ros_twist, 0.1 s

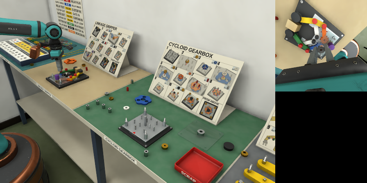R 444 -285 936, 0 -1 -100, -87 -50 1, 24. Base. Camera -473 -1258 1498, 77 39 -50, 44 -90 0

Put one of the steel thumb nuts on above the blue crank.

twist: {linear: {x: -0.026, y: 0.121, z: -0.011}, angular: {x: 0.04, y: -0.05, z: 0.20}}
gripper: {position: 0.000}
cmd_vel: {linear: {x: 0.000, y: 0.000}, angular: {z: 0.00}}
